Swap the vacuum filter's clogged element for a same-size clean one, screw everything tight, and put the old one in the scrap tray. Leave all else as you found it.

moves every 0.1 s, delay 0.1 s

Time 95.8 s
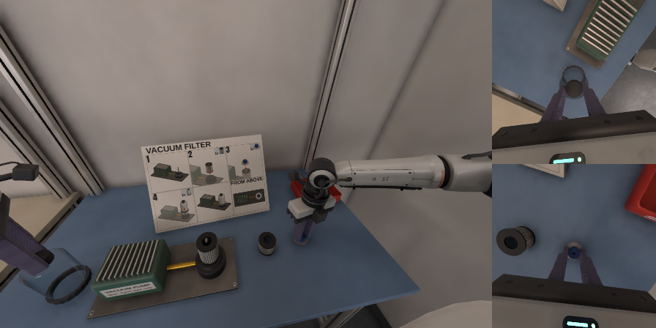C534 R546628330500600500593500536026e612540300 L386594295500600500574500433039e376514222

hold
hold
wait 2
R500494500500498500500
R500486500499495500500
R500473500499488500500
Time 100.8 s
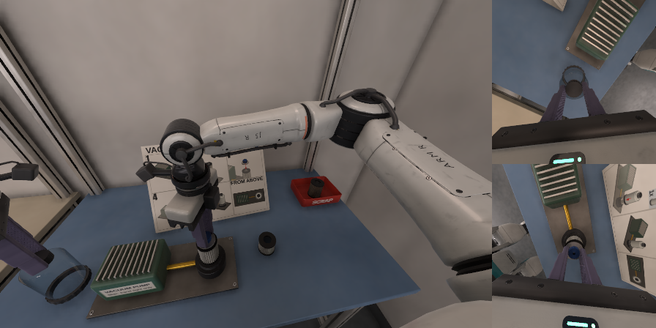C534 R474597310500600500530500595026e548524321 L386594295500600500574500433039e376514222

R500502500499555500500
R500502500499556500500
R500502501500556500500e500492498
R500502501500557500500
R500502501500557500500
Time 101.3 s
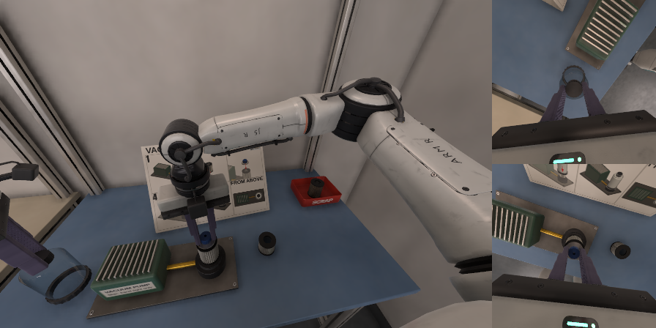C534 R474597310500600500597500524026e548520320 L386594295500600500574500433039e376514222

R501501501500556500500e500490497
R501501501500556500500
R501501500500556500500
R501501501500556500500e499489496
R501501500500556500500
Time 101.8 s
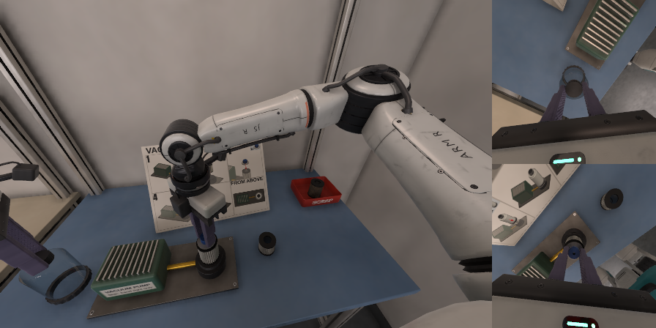C534 R474597310500600500562500421026e547514318 L386594295500600500574500433039e376514222

R501501500500556500500
R501501500500556500500
R501501500500556500500e497487494
R501501500500556500500
R501501500500555500500
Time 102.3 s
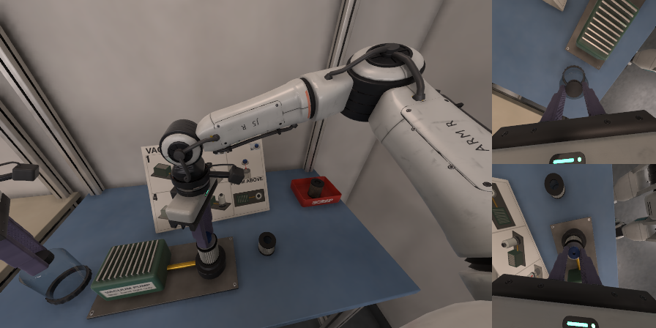C534 R474597310500600500472500404026e546509316 L386594295500600500574500433039e376514222

R501501500500555500500
R501501500500555500500e495485491
R501501500500555500500
R501501500500556500500
R501501500500556500500
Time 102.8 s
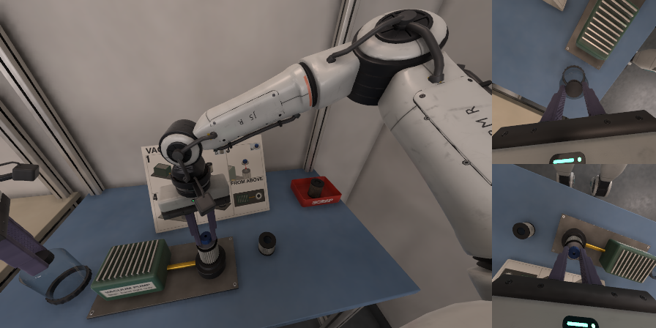C534 R474597310500600500403500475026e544502312 L386594295500600500574500433039e376514222

R501501500500555500500e492484487
R501501500500555500500
R500501500500556500500
R500500500500556500500
R500500500500555500500
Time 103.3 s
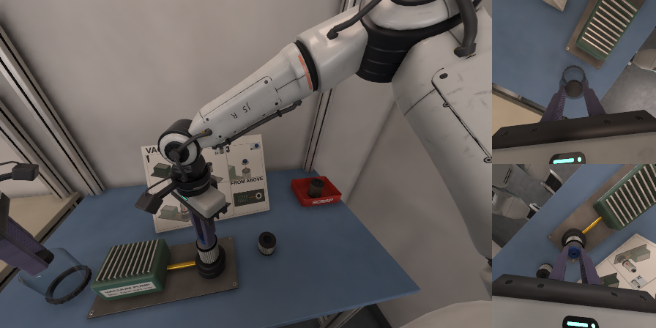C534 R474597310500600500430500572026e540494305 L386594295500600500574500433039e376514222

R500500500500554500500
R500500500500549500500
R501501499500542500516e478480469
R500500500500527500500e478482469
hold
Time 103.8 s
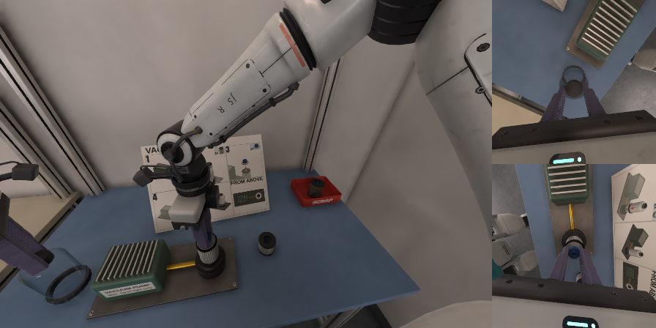C534 R474597310500600500512500599026e533485294 L386594295500600500574500433039e376514222

R500500500500502500500
hold
R500500500
hold
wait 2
R500500500500481500500
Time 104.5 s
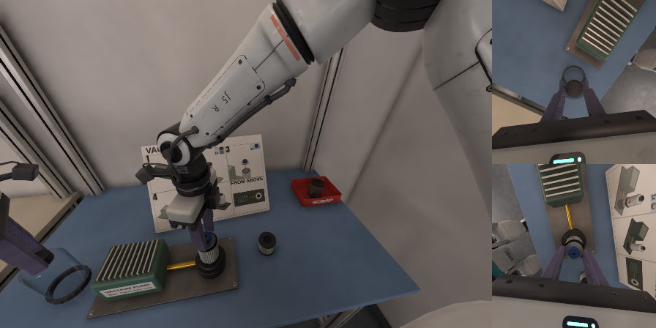C534 R474597310500600500516500599042e530483291 L386594295500600500574500433039e376514222

R500500500500462500500
R500500500500451500500
R500500500500447500500
R500500500500445500500
R500500500500445500500
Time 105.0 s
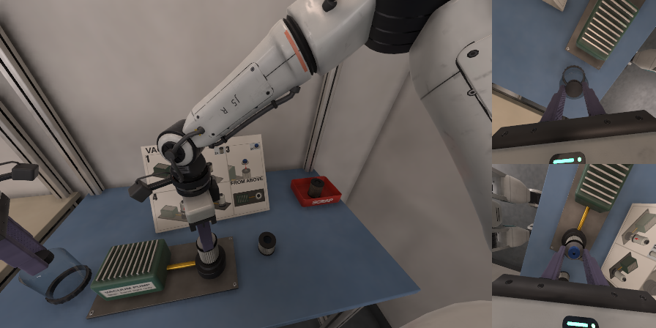C534 R474597310500600500451500587042e535487298 L386594295500600500574500433039e376514222

R500500500500445500500
R500500500500445500500
R500500500500445500500
R500501500500445500500
R500501500500445500500
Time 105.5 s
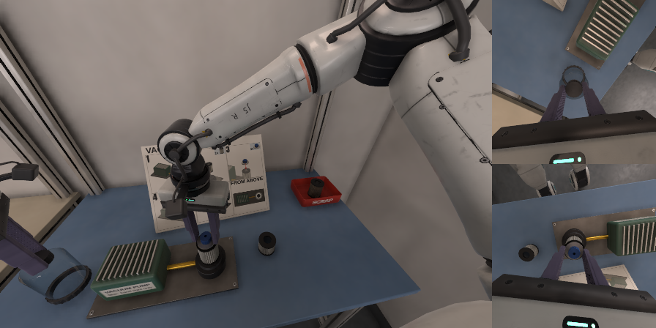C534 R474597310500600500400500501042e541496307 L386594295500600500574500433039e376514222

R500500500500445500500e506512509
R500500500500445500500
R500500500500445500500
R500500500500445500500
R500500500500445500500e505512507
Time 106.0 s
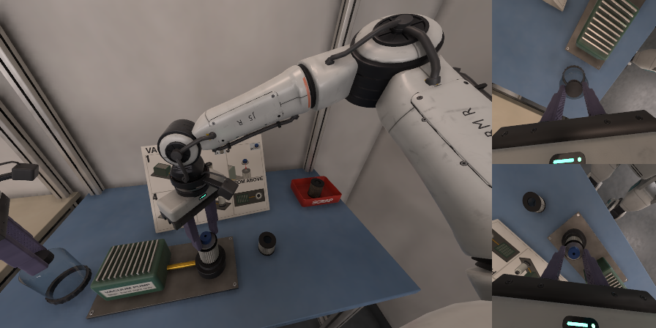C534 R474597310500600500448500415042e544504313 L386594295500600500574500433039e376514222

R500500500500445500500
R500500500499445500500
R501500500500444500500e504511506
R500500500500444500500
R500500500500445500500
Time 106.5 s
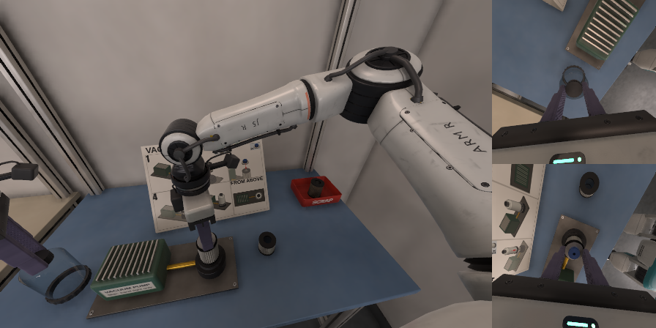C534 R474597310500600500548500412042e547511317 L386594295500600500574500433039e376514222

R500501500500445500500
R500501500500445500500e501508503
R500500500500445500500
R500499500500445500500
R500500500500444499500
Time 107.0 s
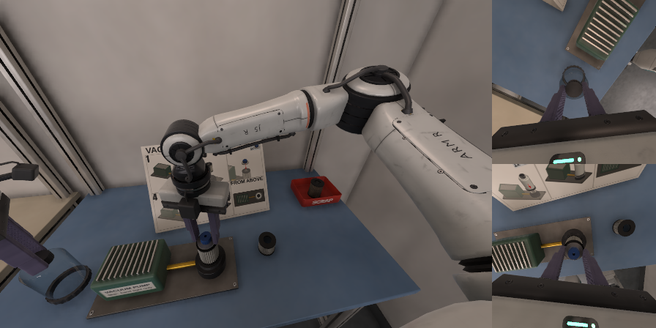C534 R474597310500600500600500497042e548516319 L386594295500600500574500433039e376514222

R500500500500444500500e500507502
R500500500500445500500
R500500500500445500500
R500501500500446500500
R500500500500450500500e499504501
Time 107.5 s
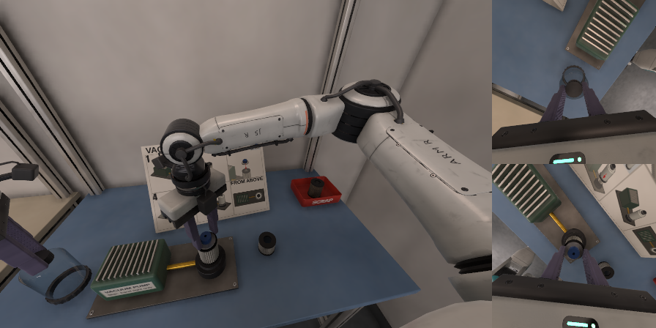C534 R474597310500600500553500585042e548521321 L386594295500600500574500433039e376514222

R500500500501456500460
R500500500501473500460
R501500500500491500460
R500500500
R500500499500500500462
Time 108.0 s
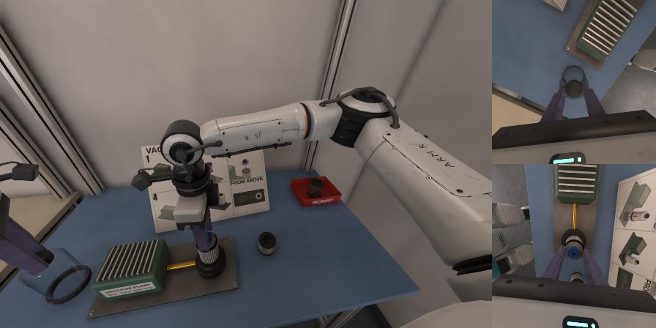C534 R474597310500600500494500600038e548523321 L386594295500600500574500433039e376514222

hold
hold
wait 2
R500500500500519500500
R500500500500538500500
R500500500500548500500
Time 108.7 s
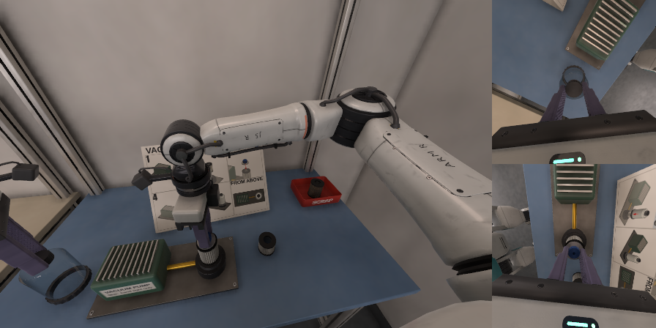C534 R474597310500600500505500600026e548523321 L386594295500600500574500433039e376514222

R500500501500553500500e498490497
R500500501500555500500
R500500501500556500500
R500500501500556500500
R500500501500555500500e499490497
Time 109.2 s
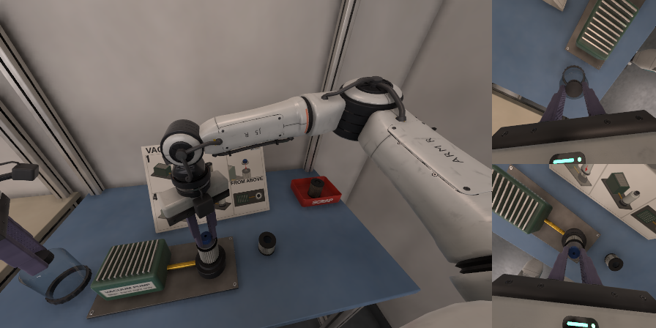C534 R474597310500600500586500552026e548519320 L386594295500600500574500433039e376514222

R500500501500555500500
R500500501500556500500
R501500501500556500500
R501500501500555500500e498488495
R501500501500555500500
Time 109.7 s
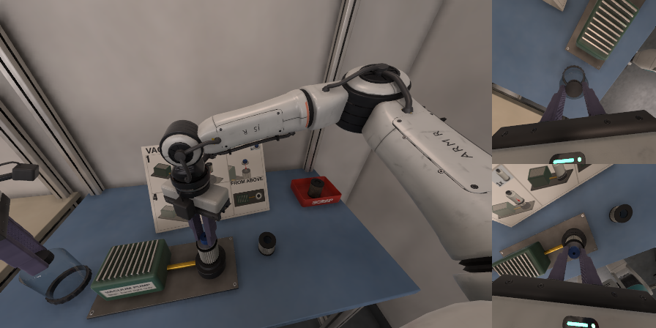C534 R474597310500600500588500452026e547515318 L386594295500600500574500433039e376514222

R501500501500556500500
R501500501500556500500
R501500501500555500500e497486493
R501500501500555500500
R501500500500556500500
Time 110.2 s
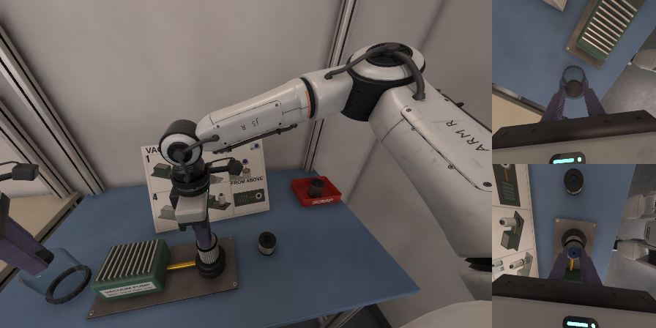C534 R474597310500600500503500400026e546508315 L386594295500600500574500433039e376514222

R501500500500556500500
R501500500500555500500e495485491
R501500500500555500500
R501500500500556500500
R501500500500556500500
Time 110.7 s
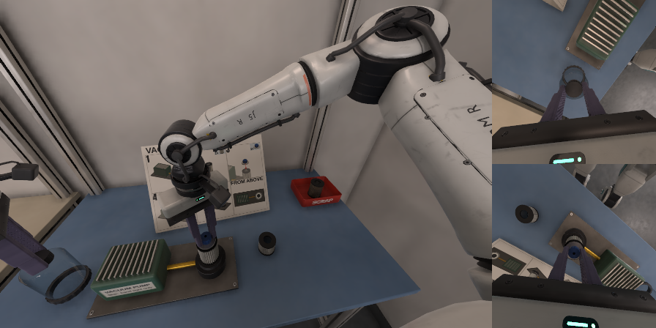C534 R474597310500600500415500447026e543501311 L386594295500600500574500433039e376514222

R501500499500555500500e492484487
R501500499500555500500
R501500499500555500500
R500500499500555500500
R500500499500555500500
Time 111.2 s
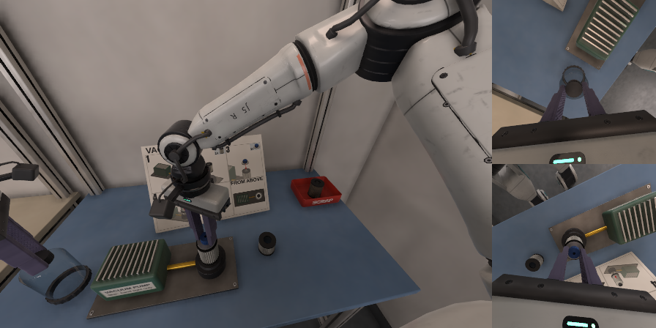C534 R474597310500600500411500547026e539493304 L386594295500600500574500433039e376514222

R500500500500555500500e487485481
R500500500500555500500
R500500500500551500500
R500500500500543500516e486489480
R500500500500526500500
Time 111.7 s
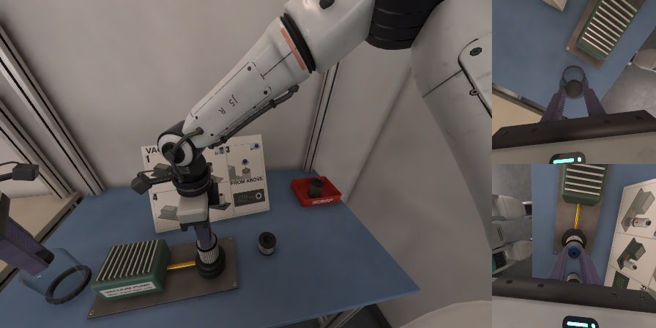C534 R474597310500600500501500600026e531484292 L386594295500600500574500433039e376514222

hold
hold
hold
hold
R500500500500500500500
hold
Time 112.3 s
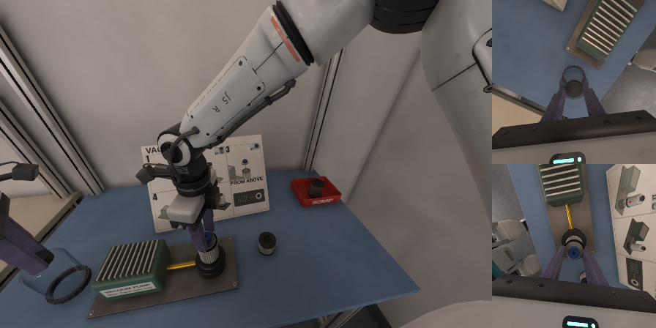C534 R474597310500600500516500599042e530483291 L386594295500600500574500433039e376514222

hold
R500500500500481500500
R500500500500462500500
R500500500500452500500
R500500500500447500500
R500500500500445500500e515517523
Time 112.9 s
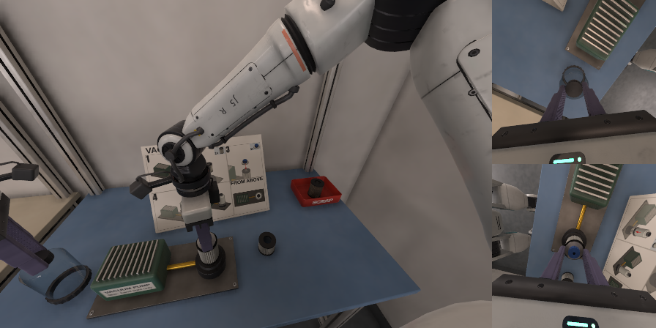C534 R474597310500600500460500592042e534486296 L386594295500600500574500433039e376514222

R500500500500445500500e516521525
R500500501500445500500
R500500500500445500500
R500500500500445500500
R500500500500445500500
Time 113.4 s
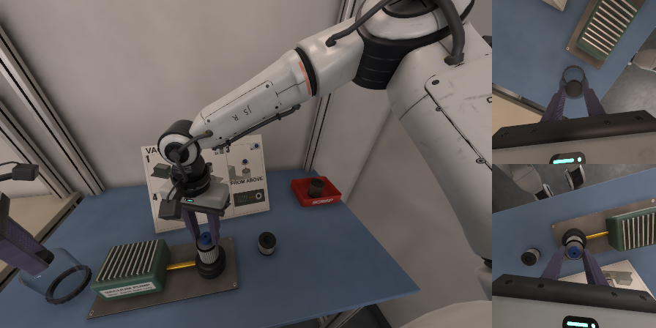C534 R474597310501600500401501512042e541496307 L386594295500600500574500433039e376514222

R500500500500445501500
R500501500500445501500
R500501500500445500500e504512508
R500500500500445500500
R500500500500445500500
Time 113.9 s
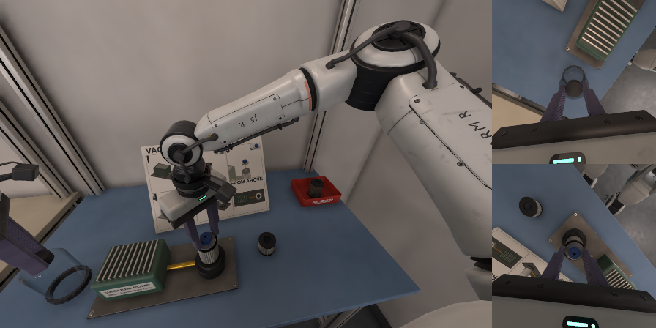C534 R474598310500600500439500420042e545504313 L386594295500600500574500433039e376514222

R500500499500445500500
R500500500500445500500
R500500500500444500500e502510504
R500500500500444500500
R500500500500445500500
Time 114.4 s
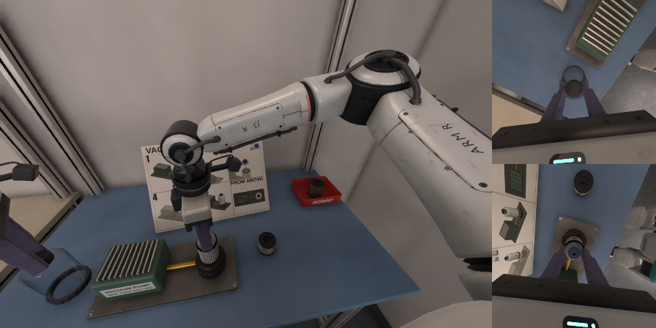C534 R474597310500600500539500408042e547511317 L386594295500600500574500433039e376514222

R500500500500445500500
R500500500500445500500e500508503
R500500500500445500500
R500500499500445500500
R500501500500445500500
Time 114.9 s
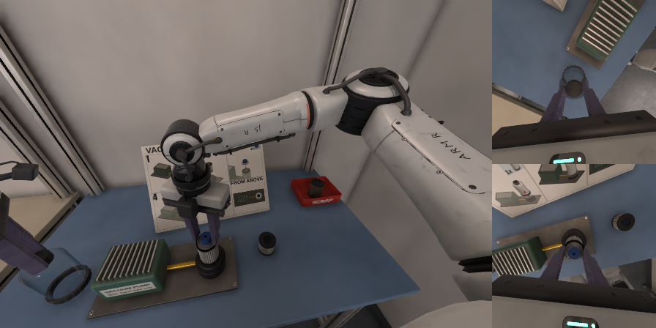C534 R474597310500600500599500486042e548516319 L386594295500600500574500433039e376514222

R500500500500444500500e500507502
R500500500501444500500
R500500500501445500500
R500500500500445499500
R500500500500446499500e498505501
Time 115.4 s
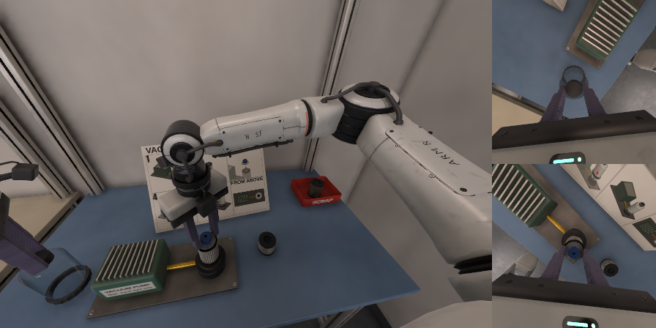C534 R474597310500600500562500579042e548521321 L386594295500600500574500433039e376514222

R500500500500449500500
R500500500500456500460
R501500500500474500460
R500500500500491500460
hold
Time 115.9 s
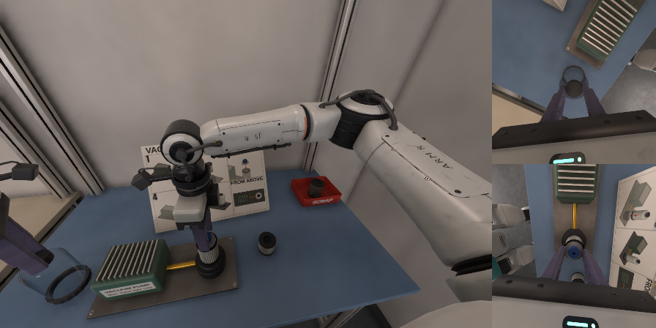C534 R474597310500600500494500600039e548524321 L386594295500600500574500433039e376514222

R500500500500500500472
hold
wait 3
R500500500500519500500
R500500500500538500500
R500500500500548500500e500491498
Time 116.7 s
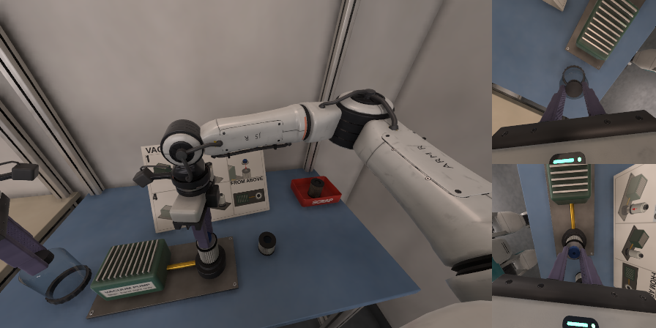C534 R474597310500600500513500599027e548524321 L386594295500600500574500433039e376514222

R500500501500553500500
R500500501500555500500
R500500501500556500500
R500500501500556500500e499490497
R500500501500555500500
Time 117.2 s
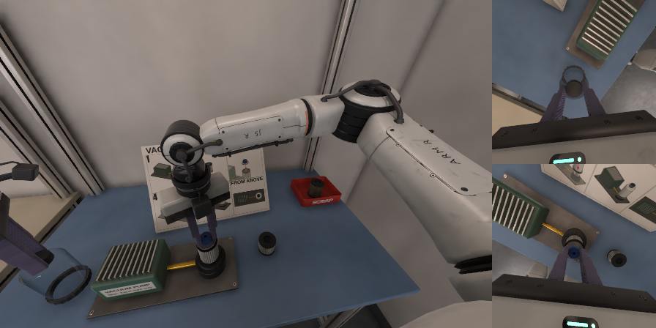C534 R474597310500600500591500543027e548521320 L386594295500600500574500433039e376514222

R500500501500555500500
R500500501500556500500
R501500501500556500500e498489496
R501500501500555500500
R501500501500555500500
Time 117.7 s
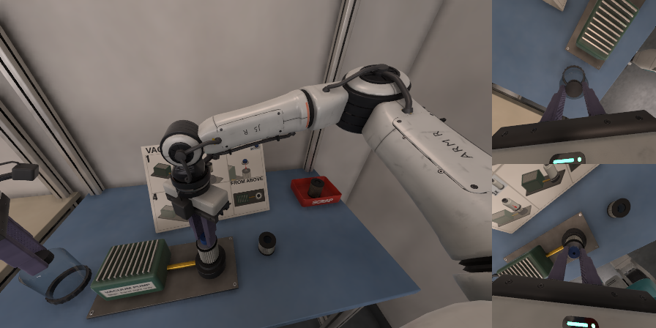C534 R474597310500600500582500443027e547515319 L386594295500600500574500433039e376514222

R501500501500556500500
R501500501500556500500e498488495
R501500501500555500500
R501500501500555500500
R502500500500556500500e497486493
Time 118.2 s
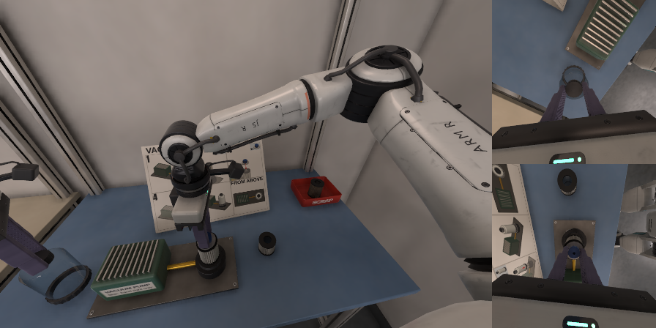C534 R474597310500600500493500400027e546510316 L386594295500600500574500433039e376514222

R502500500499556500500
R501500500499555500500
R501500500500555500500e495485491
R501500500500556500500
R501500499500556500500
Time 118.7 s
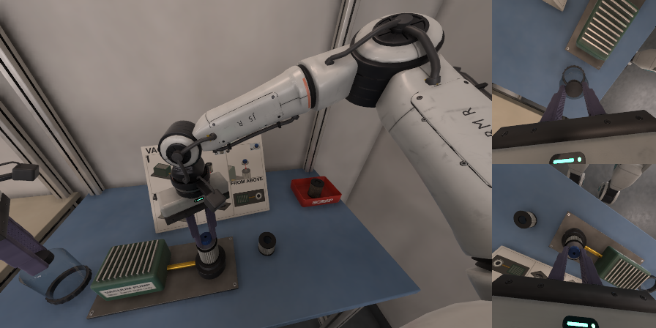C534 R474598310500600500410500456027e544503312 L386594295500600500574500433039e376514222

R501500499500555500500
R501500499500555500500e493484487
R501500499500555500500
R500500499500555500500
R500500499500555500500
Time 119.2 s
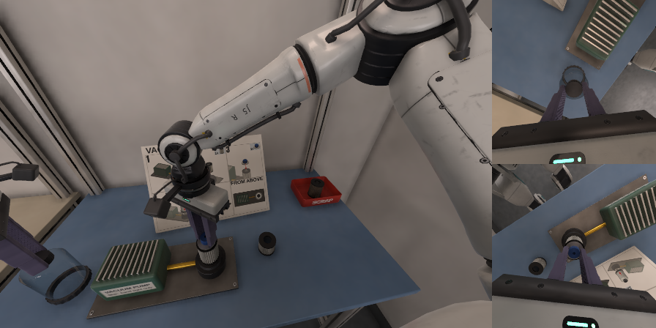C534 R474598310500600500423500564027e539493305 L386594295500600500574500433039e376514222

R500500499500555500500
R500500500500555500500
R500500500500551500500e487486480
R500501499500543500515e480482471
R500500500500526500500e483486475
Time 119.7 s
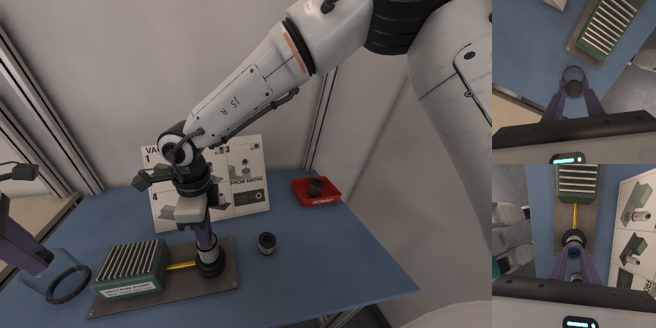C534 R474597310500600500501500600027e534487297 L386594295500600500574500433039e375514222

hold
R500500500500501500500
hold
R500500500
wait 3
R500500500500481500500
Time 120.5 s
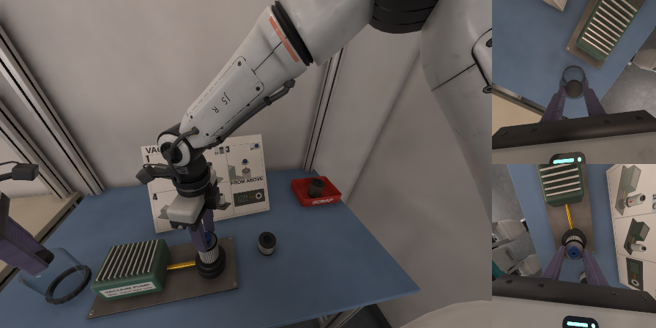C534 R474597310500600500516500599042e530483291 L386594295500600500574500433039e376514222

R500500500500462500500
R500500501500452500500
R500500500500447500500
R500500500500445500500e516517524
R500500500500445500500e517521526
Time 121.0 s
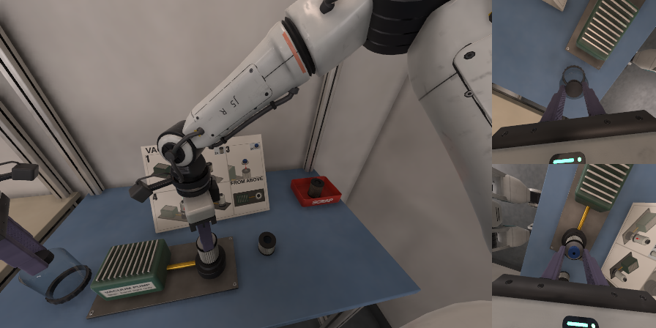C534 R474597310500600500451500587042e535487298 L386594295500600500574500433039e376514222

R500500501500445501500
R500500500500445501500
R500500499500445500500
R500501500500445500500
R500501501500445500500
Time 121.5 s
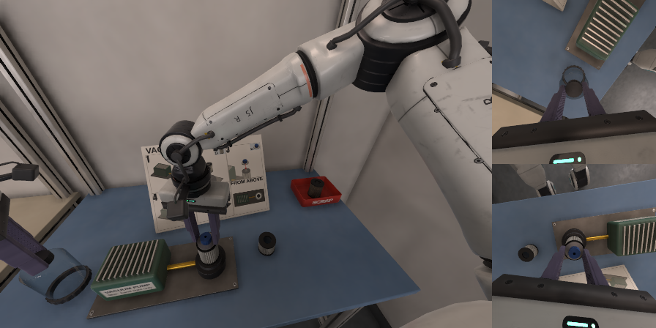C534 R474598310500600500400500501042e542498309 L386594295500600500574500433039e376514222

R500500500500445500500
R499500499500445500500e504512507
R500500500500445500500
R500500500500445500500
R500500500500445500500
